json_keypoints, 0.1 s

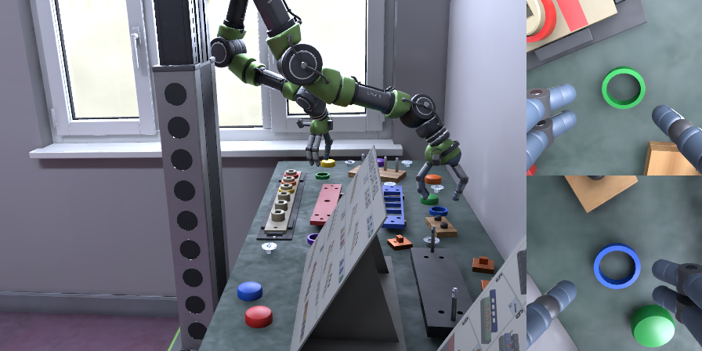R 592 -115 56, -1 0 -100, -96 28 0, 60, tips 0 -39 145, 12 38 147, -12 38 146. L 257 206 70, -2 -1 -100, 45 89 -2, 60, tips 0 39 145, 12 -38 146, -12 -38 147. Base. Camera 334 -1551 557, -15 94 -29, 99 14 -5
{"right": {"points": [592.2, -114.1, 176.4, 629.9, -125.9, 56.3, 553.2, -103.3, 56.6], "thumb": [0.0, -39.3, 145.1], "index": [11.5, 37.7, 146.6], "middle": [-11.5, 37.9, 146.5]}, "left": {"points": [258.8, 207.6, 189.5, 274.9, 242.1, 68.9, 238.9, 170.7, 70.2], "thumb": [0.0, 39.3, 145.5], "index": [11.5, -38.0, 146.3], "middle": [-11.5, -37.6, 146.5]}, "base": [0.0, 0.0, 0.000]}

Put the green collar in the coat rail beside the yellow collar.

{"right": {"points": [592.6, -114.3, 162.5, 631.2, -125.1, 42.6, 554.0, -104.0, 42.5], "thumb": [0.0, -39.5, 145.2], "index": [11.5, 38.5, 146.6], "middle": [-11.5, 38.8, 146.5]}, "left": {"points": [260.5, 214.6, 163.2, 277.2, 250.9, 43.2, 242.9, 178.4, 43.3], "thumb": [0.0, 39.6, 145.5], "index": [11.5, -38.9, 146.4], "middle": [-11.5, -37.9, 146.5]}, "base": [0.1, 0.0, 0.000]}
